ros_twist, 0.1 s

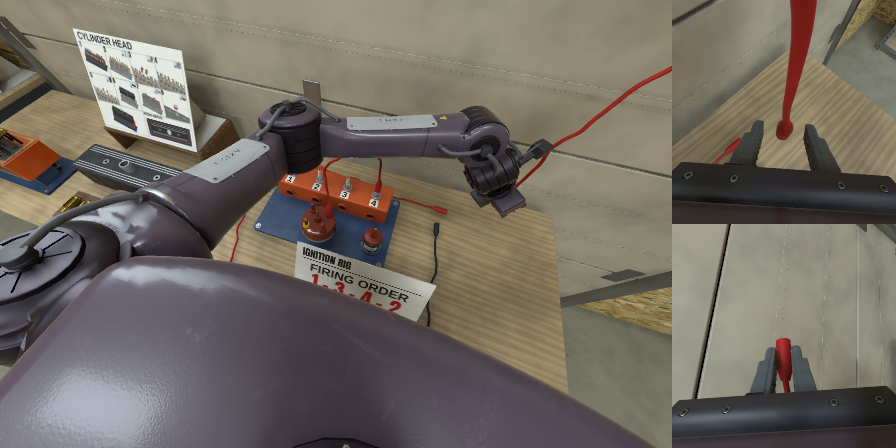R 611 -354 1444, 80 -48 -36, -49 -19 -85, 16. L 562 -218 1047, 43 -48 -77, -75 -66 0, 45. Base. Camera 117 22 1519, 44 18 -88, 38 -93 0

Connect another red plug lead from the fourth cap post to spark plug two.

right_twist: {linear: {x: 0.000, y: 0.000, z: 0.000}, angular: {x: 0.00, y: 0.00, z: 0.00}}
right_gripper: {position: 0.000}
left_twist: {linear: {x: 0.000, y: 0.000, z: 0.000}, angular: {x: 0.02, y: 0.02, z: 0.00}}
left_gripper: {position: 0.006}
cmd_vel: {linear: {x: 0.000, y: 0.000}, angular: {z: 0.00}}
